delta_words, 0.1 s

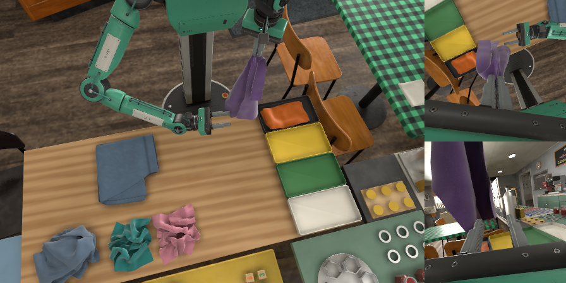R 98 1056 578, 97 -26 0, 0 0 -100, 40. L 158 672 599, 0 100 0, -93 0 36, 3. Base. Camera 1293, 3 91 41, 100 -3 0

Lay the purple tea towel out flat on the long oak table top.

R right 0 L right 0 tipaway 0 open 1 B500500500
